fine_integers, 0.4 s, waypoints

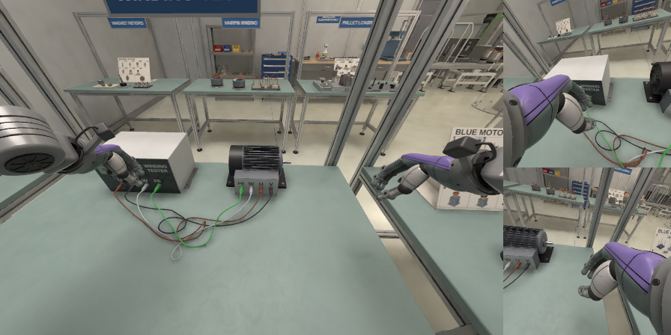R 434 -278 242, 13 35 -93, 94 -34 0, 23, tips 15 28 124, 24 66 125, 6 66 125, -10 40 66. L 458 316 230, 18 -26 -95, -83 -56 0, 24, tips 15 -27 124, 23 -66 125, 6 -66 125, -10 -40 66. Base. Camera 152 4 522, 78 4 -63, 5 -100 0
43398,-27802,24221,-23665,-16541,-4596,2307,1521,2783,12406,2388,6575,12512,616,6603,12547,-992,4040,6582,45830,31580,23031,26189,-13929,4188,2386,1505,-2718,12394,2323,-6594,12543,600,-6615,12509,-976,-3999,6570,0,0,0

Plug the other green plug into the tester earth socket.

43409,-27810,24216,-23676,-16543,-4587,2285,1519,2765,12408,2386,6579,12511,614,6608,12544,-990,4039,6592,43123,28684,27466,23835,-16369,4634,2379,1506,-2725,12394,2383,-6639,12551,611,-6688,12512,-978,-3997,6577,8,1,-4
